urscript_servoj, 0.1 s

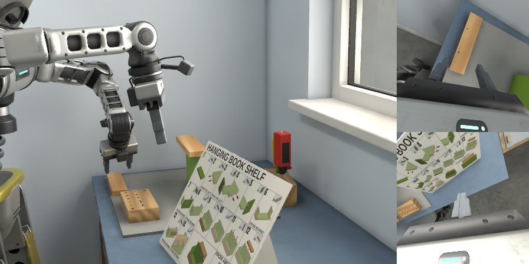R joints 123 60 -116 96 -79 83 34, 481 -329 350, 18 0 -98, 0 -100 0, 0. L joints 71 54 -107 119 61 -103 6, 296 323 104, -14 56 -82, 92 38 9, 64. Torso joints 485. Base. Camera 550 -1457 613, 1 98 -22, 100 -1 -3
servoj([2.1483, 1.0415, -2.0225, 1.6826, -1.3871, 1.4526, 0.5867]) # right
rq_move(255) # right
servoj([1.2369, 0.9450, -1.8716, 2.0763, 1.0567, -1.8010, 0.1063]) # left
rq_move(106) # left
set_torso([0.485])
set_base([0.000, 0.000, 0.0000])

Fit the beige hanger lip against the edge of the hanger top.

servoj([2.1475, 1.0424, -2.0232, 1.6841, -1.3879, 1.4516, 0.5878]) # right
servoj([1.2005, 0.8853, -1.9175, 1.9994, 1.0143, -1.7685, -0.0202]) # left
set_base([0.000, 0.000, 0.0001])
